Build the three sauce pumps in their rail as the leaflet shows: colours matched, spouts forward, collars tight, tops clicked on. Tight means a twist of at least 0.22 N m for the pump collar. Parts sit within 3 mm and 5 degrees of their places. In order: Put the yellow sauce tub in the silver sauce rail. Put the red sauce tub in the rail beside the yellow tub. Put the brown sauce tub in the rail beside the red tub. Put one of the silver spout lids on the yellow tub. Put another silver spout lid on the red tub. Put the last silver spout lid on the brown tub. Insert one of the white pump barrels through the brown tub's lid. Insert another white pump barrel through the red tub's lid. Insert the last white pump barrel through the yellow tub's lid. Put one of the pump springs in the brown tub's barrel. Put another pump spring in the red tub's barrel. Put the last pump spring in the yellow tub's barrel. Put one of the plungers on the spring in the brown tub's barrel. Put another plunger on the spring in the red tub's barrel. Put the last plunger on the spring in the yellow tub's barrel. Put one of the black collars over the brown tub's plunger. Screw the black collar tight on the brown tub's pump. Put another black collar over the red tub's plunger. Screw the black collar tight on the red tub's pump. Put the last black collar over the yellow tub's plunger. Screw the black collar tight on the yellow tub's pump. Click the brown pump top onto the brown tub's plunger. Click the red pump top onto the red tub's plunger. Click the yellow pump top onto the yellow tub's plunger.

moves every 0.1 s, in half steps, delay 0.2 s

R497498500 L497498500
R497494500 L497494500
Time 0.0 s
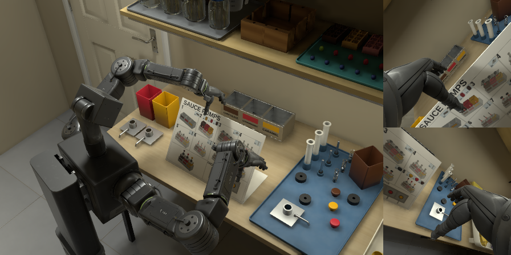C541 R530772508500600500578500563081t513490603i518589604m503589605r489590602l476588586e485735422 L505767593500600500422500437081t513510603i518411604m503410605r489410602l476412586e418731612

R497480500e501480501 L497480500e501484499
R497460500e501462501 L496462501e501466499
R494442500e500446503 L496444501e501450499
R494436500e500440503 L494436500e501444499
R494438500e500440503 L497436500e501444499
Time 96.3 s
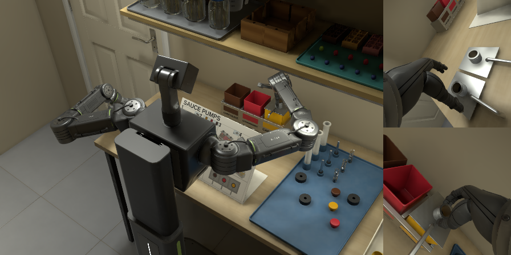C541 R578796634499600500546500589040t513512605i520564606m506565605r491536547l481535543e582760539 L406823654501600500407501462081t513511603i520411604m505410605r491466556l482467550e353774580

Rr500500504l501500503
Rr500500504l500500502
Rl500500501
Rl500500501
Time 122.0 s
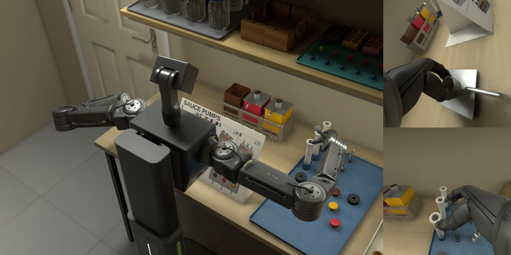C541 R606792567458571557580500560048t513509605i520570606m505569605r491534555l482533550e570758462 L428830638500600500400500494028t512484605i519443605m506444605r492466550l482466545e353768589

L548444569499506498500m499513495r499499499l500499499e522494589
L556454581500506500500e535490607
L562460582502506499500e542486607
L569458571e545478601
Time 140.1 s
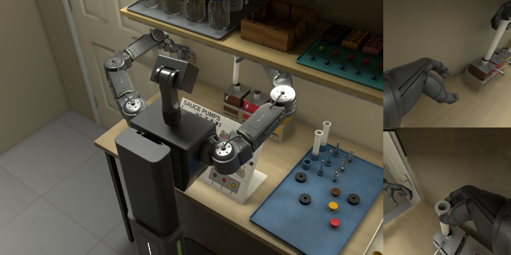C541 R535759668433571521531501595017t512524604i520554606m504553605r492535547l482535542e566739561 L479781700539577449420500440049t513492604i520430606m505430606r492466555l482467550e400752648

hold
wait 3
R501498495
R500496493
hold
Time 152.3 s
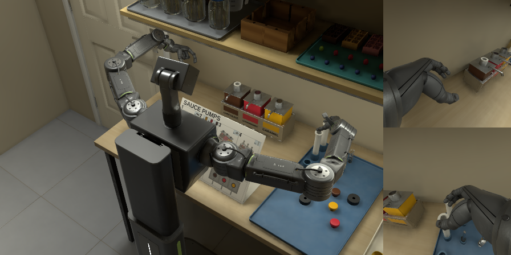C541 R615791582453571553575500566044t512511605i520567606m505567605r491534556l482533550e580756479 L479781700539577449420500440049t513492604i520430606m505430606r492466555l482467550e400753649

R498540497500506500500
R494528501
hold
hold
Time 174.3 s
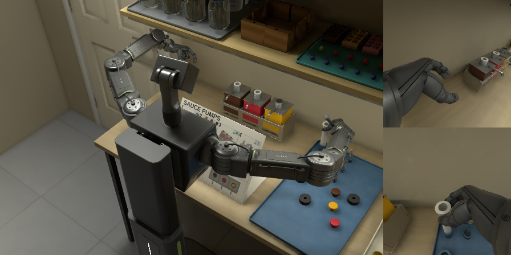C541 R624807599458571557580500560020t513521605i520553606m505554605r492534555l482533550e586760497 L479781700539577449420500440049t513492604i520430606m505430606r492466555l482467550e400752649

Rt501518495r500500498l501500498
Rr500500498
Rr500500498l500500498
hold
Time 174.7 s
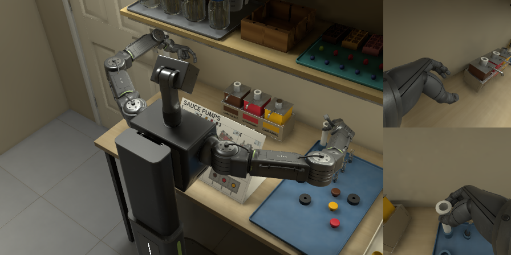C541 R624807599458571557580500560018t512523604i520552606m505554605r492534551l483533547e586760497 L479781700539577449420500440049t513492604i520430606m505430606r492466555l482467550e400752649

R499496498r500500498l500500498
R499480498
R499458498
R497428499r500501498l500501499
R496406500500498500500
R485394506500492500500e499462503
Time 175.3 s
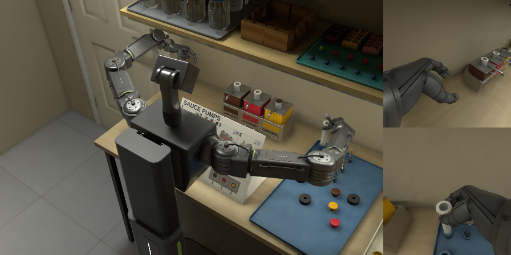C541 R624804599458571557580500560018t512523604i519552606m505554605r492534549l482533544e586759497 L479781700539577449420500440049t513492604i520430606m505430606r492466555l482467550e400752649

R471394514500484500500e502466511
R455402526500474500500e502468524
R441412534500468500500r499501499l500501499
R435416540501462502500
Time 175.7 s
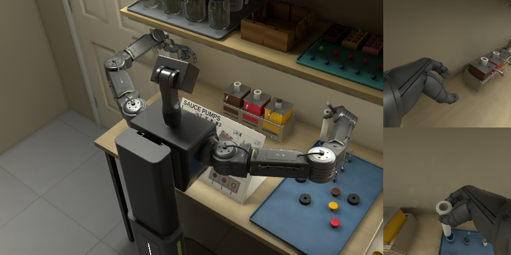C541 R622788600456571555578500563018t512523604i519552606m505554605r492534548l482534544e586754496 L479781700539577449420500440049t513492604i520430606m505430606r492466555l482467550e400752648

R430420543501460502500
R431428548500462500500
R427438554500464500500
R424446561502466499500
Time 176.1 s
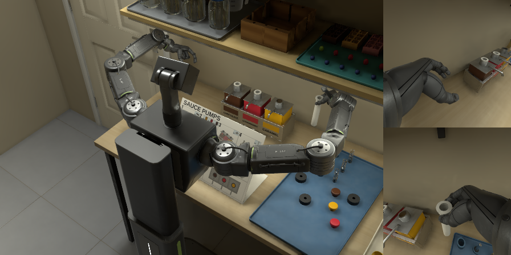C541 R612774607446571545564500577018t512523604i519552606m505554605r491535547l482535543e586750502 L479781700539577449420500440049t513492604i520430606m505430606r492466555l482467550e400753648

R422454564503468501500e499480573
R417458567503468501500e494480577
R417462567502470499500e491480579
R422470564502476499500e490486573
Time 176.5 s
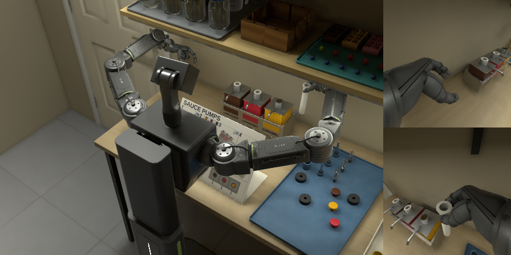C541 R599764616438571533547500588018t512523604i519552606m505554605r491535547l482535543e587747513 L479781700539577449420500440049t513492604i520430606m505430606r492466555l482467550e400752648

R430480559502484499500e488488563
R444490547
R459498533
R476498519
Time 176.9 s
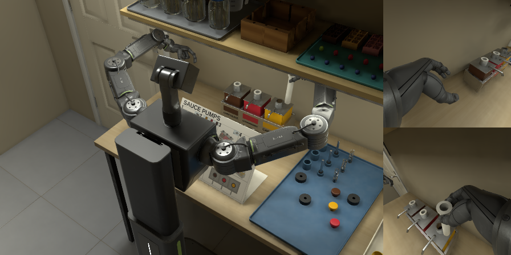C541 R586759627434571524533499594018t512523604i519552606m505554605r491535547l482535543e585743524 L479781700539577449420500440049t513492604i520430606m505430606r492466555l482467550e400752648

hold
hold
Rt500518494r500501500
hold
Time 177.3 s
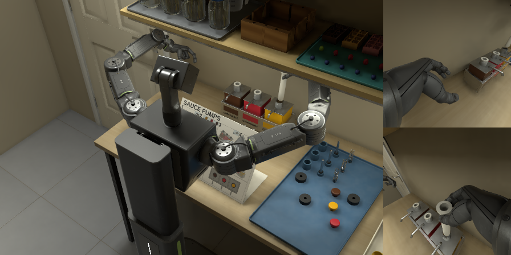C541 R581759632433571523532499595018t512523604i519552606m505554605r491535547l482535543e584743528 L479781700539577449420500440049t513492604i520430606m505430606r492466555l482467550e400752648

hold
hold
hold
R500498496
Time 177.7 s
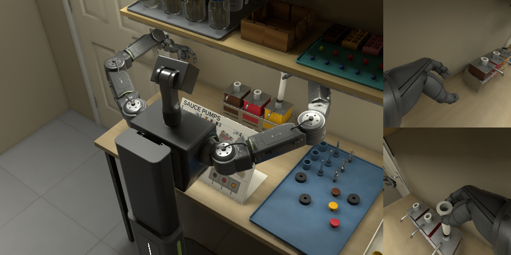C541 R581759632433571524532499595017t511523604i519551606m505554605r491536547l482535543e584743528 L479781700539577449420500440049t513492604i520430606m505430606r492466555l482467550e400752648

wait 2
R498502497t503518495i499491497m500491496
R497506495
R495510496
R495510496
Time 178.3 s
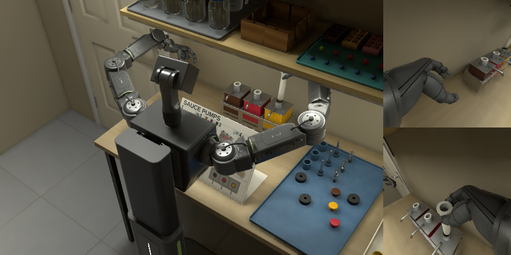C541 R581759632433571524532499595017t511523604i520551606m505554605r491536547l482535543e584743528 L479781700539577449420500440049t513492604i520430606m505430606r492466555l482467550e400752648

R497506495500498500500
hold
hold
hold
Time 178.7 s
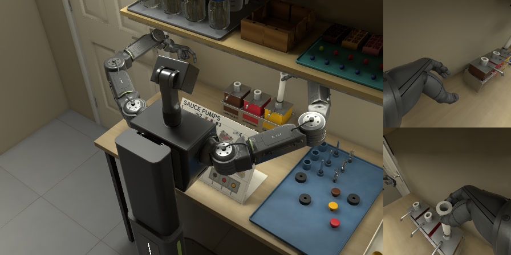C541 R580761632433571523532499595017t511522604i520551606m505554605r491536547l482535543e584744527 L479781700539577449420500440049t513492604i520430606m505430606r492466555l482467550e400752648

R497500499
hold
R497500502
hold
hold
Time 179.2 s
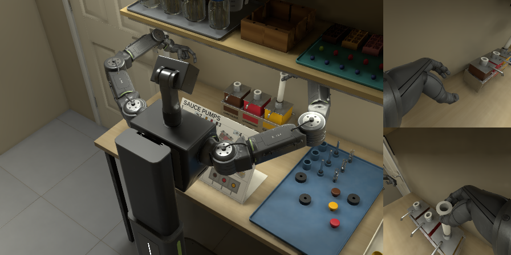C541 R580761632433571523531499595017t511522604i520551606m505554605r491536547l482535543e584744528 L479781700539577449420500440049t513492604i520430606m505430606r492466555l482467550e400752648

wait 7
R498500497
R498502497
R498506497
R499510498
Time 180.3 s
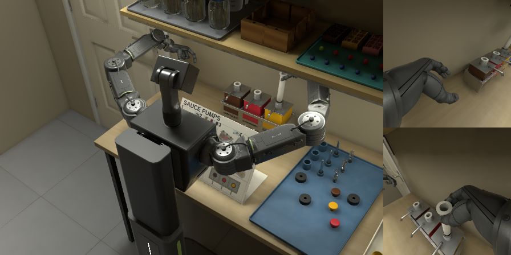C541 R580761633433571523531499595017t511522604i520551606m505554605r491536547l482535543e584744528 L479781700539577449420500440049t513492604i520430606m505430606r492466555l482467550e400752648

R499510498t503518494
R498510501
R497510502
R495510503
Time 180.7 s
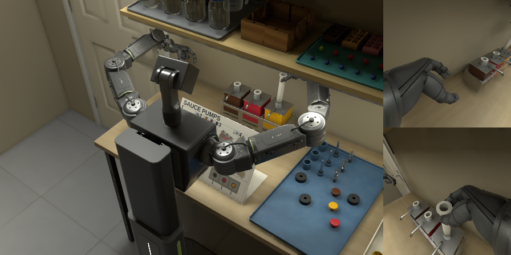C541 R580763633433571523531499595017t512522604i520551606m505553605r491536547l482535543e585745528 L479781700539577449420500440049t513492604i520430606m505430606r492466555l482467550e400752648

R495510503
R494510501
R496512500
R496512500
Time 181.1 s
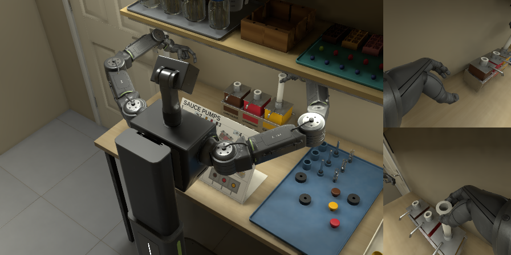C541 R579765634433571523531499595017t512522604i520551606m505553605r491536547l482535543e585746529 L479781700539577449420500440049t513492604i520430606m505430606r492466555l482467550e400752648

R497510502
R497508502
R498508501
R499508498
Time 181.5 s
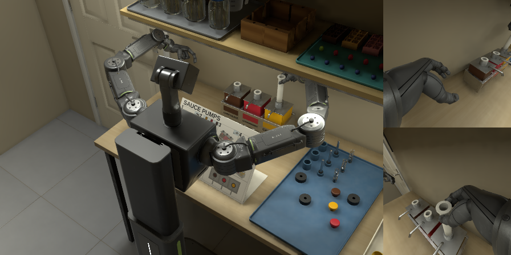C541 R578767634433571523531499595017t513522604i520551606m505553605r491536547l482535543e585747529 L479781700539577449420500440049t513492604i520430606m505430606r492466555l482467550e400752648

hold
hold
hold
hold
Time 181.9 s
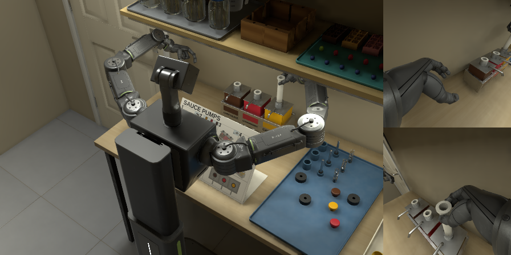C541 R578768635433571523531499595017t513522604i520551606m505553605r491536547l482535543e585747529 L479781700539577449420500440049t513492604i520430606m505430606r492466555l482467550e400752648

R501508497
R499518498
R498534497
R498544497e502516499
R498552497
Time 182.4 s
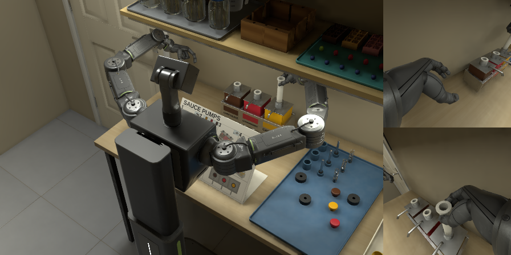C541 R578770635433571523531499595017t513522604i520551606m505553605r491536547l482535543e585748529 L479781700539577449420500440049t513492604i520430606m505430606r492466555l482467550e400752648

R498554497t500518494
R498554497
R498554497
R501550497
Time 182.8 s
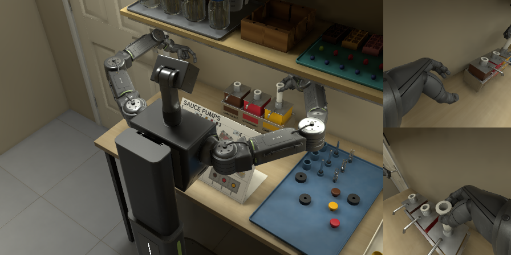C541 R578779635433571523531499595017t512522604i520551606m505553605r491536547l482535543e585751529 L479781700539577449420500440049t513492604i520430606m505430606r492466555l482467550e400752648

R502546499
R502536499
R501526497
hold
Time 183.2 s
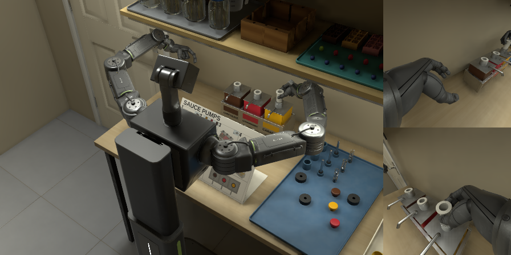C541 R578788635433571523531499595017t512522604i520551606m505553605r491536547l482535543e585756529 L479781700539577449420500440049t513492604i520430606m505430606r492466555l482467550e400752648

hold
hold
hold
Rt501509498i500496499m500496499
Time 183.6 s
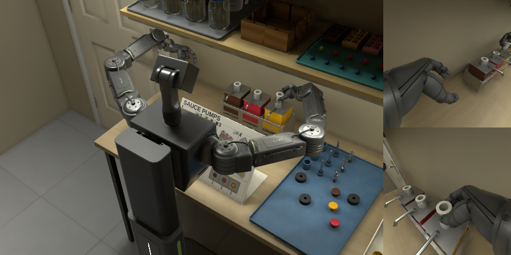C541 R579790635433571523531499595017t512522604i520551606m505553605r491536547l482535543e585758529 L479781700539577449420500440049t513492604i520430606m505430606r492466555l482467550e400752648

Rt501500500i500499500m500499500
Rt500499500i500501500m500501500
Rt500499500i499502500m500502500
Rt500499500i500503500m500503500
Rt500498500i500503500m500503500
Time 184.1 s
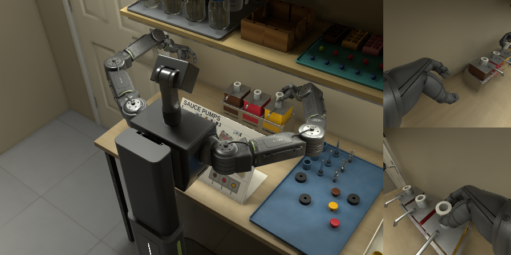C541 R579790635433571523531499595021t512520604i520552606m505554605r491536547l482535543e585758529 L479781700539577449420500440049t513492604i520430606m505430606r492466555l482467550e400752648

Rt500492500i500511500m500508500r500499503l500500502
Rt501493500i500510499l500499503
Rt501496500i500507499r500499506l500498505
Rt501500500i500502500r500499504
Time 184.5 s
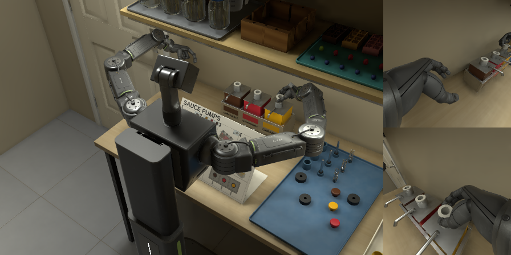C541 R579790635433571523531499595032t512515604i520560606m505560605r491535548l482535544e585758529 L479781700539577449420500440049t513492604i520430606m505430606r492466555l482467550e400752648

Rt500502500r500500503l500500502
Rr500500502l501500501
Rl501500501
hold
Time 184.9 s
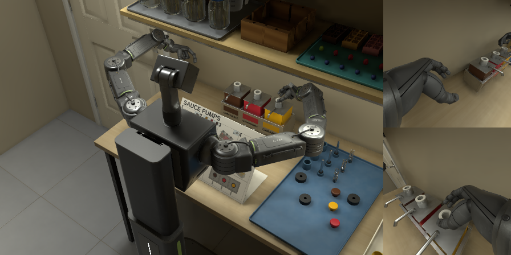C541 R579790635433571523531499595037t513514604i520564606m505564605r491534553l482533548e585758529 L479781700539577449420500440049t513492604i520430606m505430606r492466555l482467550e400752648

Rr500500501l500500502
hold
Rr500499501l500500501
Rt500501500i500498500m500499500
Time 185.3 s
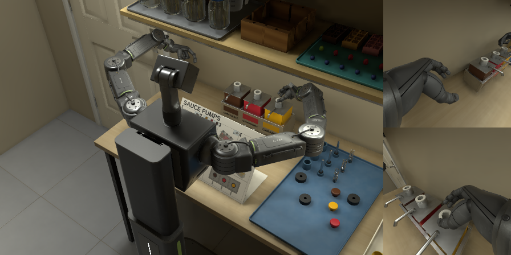C541 R579790635433571523531499595036t512515604i520564606m505564605r492534555l482533550e585758529 L479781700539577449420500440049t513492604i520430606m505430606r492466555l482467550e400752648

R506488494t500503500i500497500
R513474490t500501500i500498500
R525466476500502496500t500503500i500497500m500498500e502480487
R537468460498502492500t500501500i500500499m500499500e504476472
R544488437495504487500e508480454
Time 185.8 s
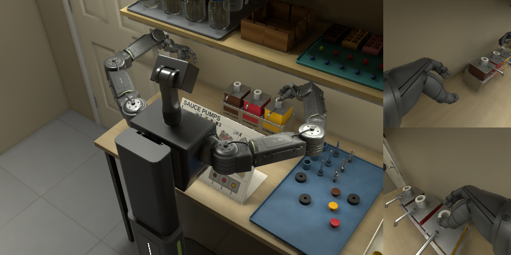C541 R579789634433571523531499595033t513517604i520562606m505563605r492533555l482533550e585757529 L479781700539577449420500440049t513492604i520430606m505430606r492466555l482467550e400752648

R548510419492504482500i500501500e509488439
R549528409491504480500e507494429
R548534404490504478500
R548536404491504477500
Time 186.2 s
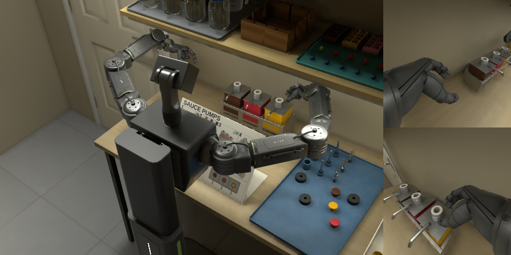C541 R586787626439576523533499594031t513518604i520561605m505562605r492533555l482533550e587754521 L479781700539576448420500440049t513492604i520430606m505430606r492466555l482467550e400752648

R546538404490506476500
R546536404490506476500
R544536405489506477500
R545536407489504477500
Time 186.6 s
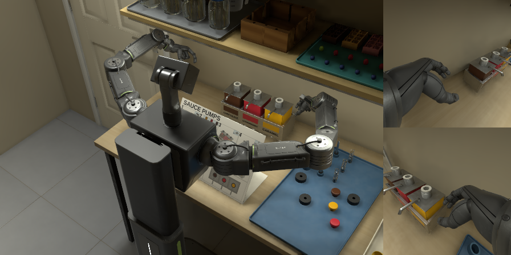C541 R595793610450584520536499593031t513518604i520562605m505562605r492533555l482533550e587753508 L479781700539576449420500440049t513492604i520430606m505430606r492466555l482467550e400752648

R545536406490504478500
R547532405489504477500e484502437
R549528402489506477500e483500436
R548522400488506475500
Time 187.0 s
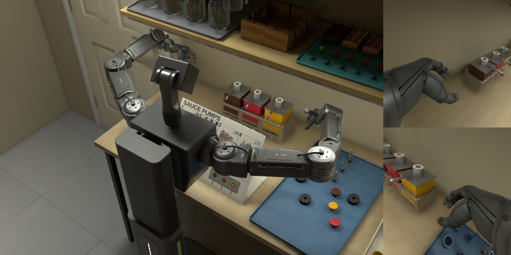C541 R603799594463591517539499592031t513518604i520562605m505562605r492533555l482533550e586755495 L479781700539577449420500440049t513492604i520430606m505430606r492466555l482467550e400752649

R545522399488506475500
R546520401487506473500
R547518403487506473500
R547518403485508474500
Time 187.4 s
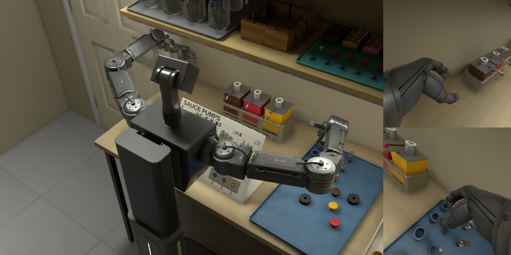C541 R612804578477597511542499591031t513518604i520562605m505562605r492533555l482533550e582755483 L479781700539577448420500440049t513492604i520430606m505430606r492466555l482467550e400752649

R546518404486508476500
R537526416488506479500
R529538434492504482500
R518544459
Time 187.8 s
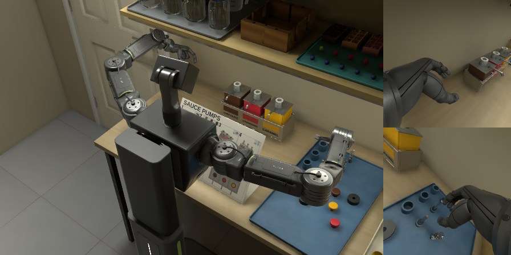C541 R621808561492600505546500589031t513518604i520562605m505562605r492533555l482533550e577757474 L479781700539577449420500440049t513492604i520430606m505430606r492466555l482467550e400752649

R508542479
R502530492
R500516496499500498500
R499506498
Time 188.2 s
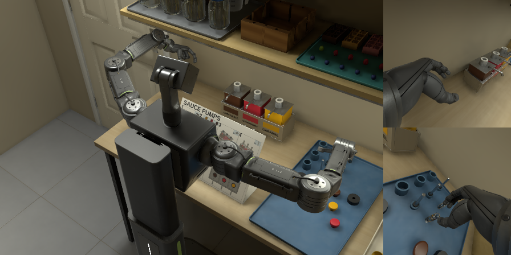C541 R625814553499600501547499588031t513518604i520562605m505562605r492533555l482533550e575758470 L479781700539577449420500440049t513492604i520430606m505430606r492466555l482467550e400752649

hold
hold
hold
hold
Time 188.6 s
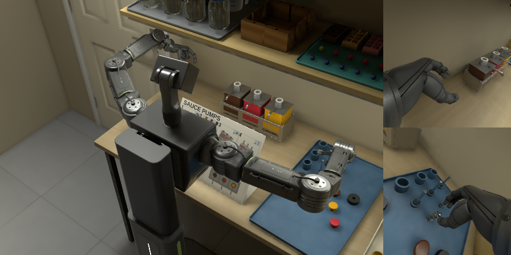C541 R625817552500600501547499588031t513518604i520562605m505562605r492533555l482533550e575758470 L479781700539577449420500440049t513492604i520430606m505430606r492466555l482467550e400752649

hold
R497498499
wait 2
R497506499
R497514499
R497524499
R499528498
R498530497498500501500
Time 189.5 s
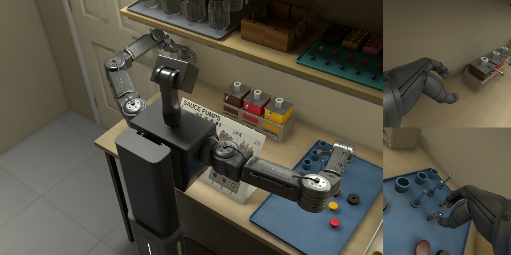C541 R625818552500600501547499588031t513518604i520562605m505562605r492533555l482533550e575758470 L479781700539577449420500440049t513492604i520430606m505430606r492466555l482467550e400752649

R498530497
R496524498
R497518499
R499510498
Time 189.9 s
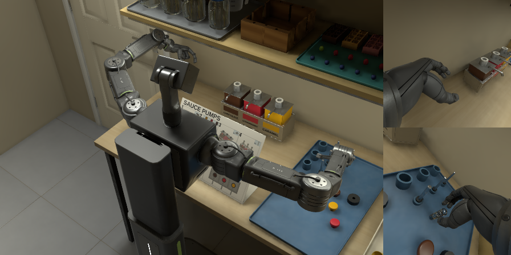C541 R625823552500600500547500588031t513518604i520562605m505562605r492533555l482533550e576759471 L479781700539577449420500440049t513492604i520430606m505430606r492466555l482467550e400752649

R499504498
hold
hold
hold
